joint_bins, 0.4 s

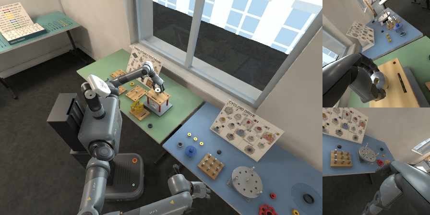R joints 69 108 -66 106 -83 54 -162, 539 -360 305, 0 0 -100, 100 0 0, 96, tips 17 -13 122, 29 106 123, 6 107 125, -18 107 121. L joints -24 53 42 129 84 -85 -20, 388 452 209, 0 0 -100, -87 49 0, 43, tips 17 -15 124, 26 -75 124, 6 -75 124, -14 -43 56. Torso joints 591. Base. Camera 337 -547 1207, 5 63 -78, 100 -5 3

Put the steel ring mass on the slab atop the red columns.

128 128 128 128 128 128 128 255 128 128 128 128 128 128 128 128 128 128 128 128 127 126 124 127 124 131 125 75 128 128 128 128 128 128 128 128 128 128 128 128 128 128 128 128
